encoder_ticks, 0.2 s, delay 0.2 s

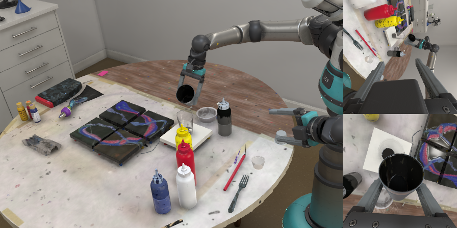R joints 71 52 -66 89 -109 79 -25, 523 -250 917, 33 8 -94, 82 -52 24, 64. L joints -42 63 53 135 124 -58 46, 301 191 1054, 43 -81 -41, 19 -36 91, 72. Torso joints 214. Camera 596 1051 1702, 0 -84 -55, -99 8 -11
2850,2643,1295,3065,811,2951,1761,64,1571,2766,2656,3583,3456,1393,2569,72,214

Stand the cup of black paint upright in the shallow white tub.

2812,2692,1327,3084,856,2886,1743,58,1571,2765,2657,3584,3455,1393,2569,72,214
